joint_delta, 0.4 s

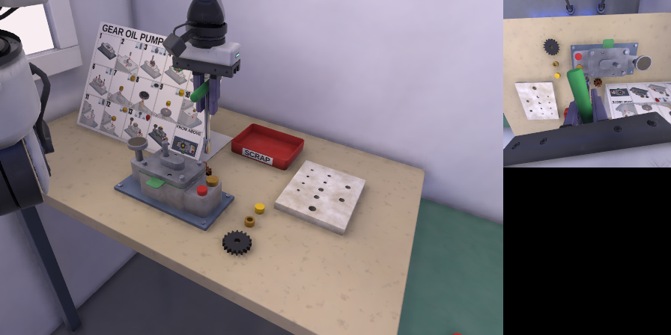R joints -64 104 76 123 71 94 108, 626 2 227, 0 0 -100, -20 98 0, 16. Torso joints 659. Base. Camera 124 -336 517, 74 34 -58, 46 -88 7

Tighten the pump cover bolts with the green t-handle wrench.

R471485512516518497518484
